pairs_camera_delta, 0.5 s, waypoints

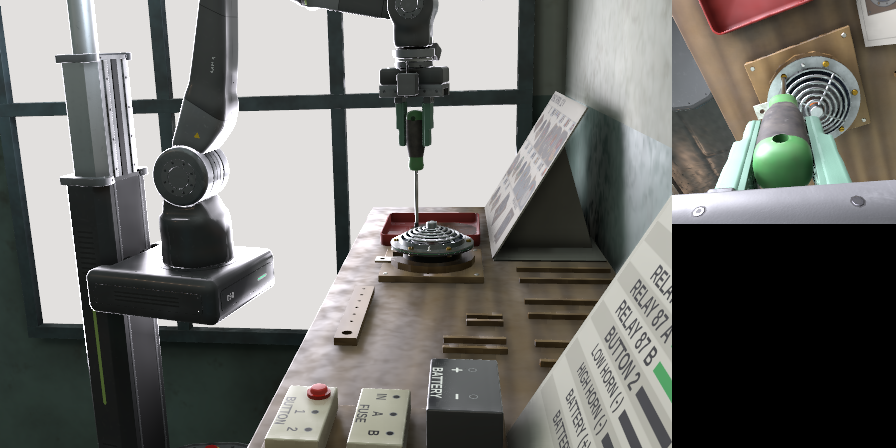R 137 -147 1293, 4 97 24, 91 6 -40, 31. Base. Camera 378, -4 -97 -23

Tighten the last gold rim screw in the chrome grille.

position x=+1 y=+1 z=+3 rotation rx=-0.8 ry=-2.6 rz=-0.3 grip=-10 | base forward=+0 left=+0 turn_left=+0.0
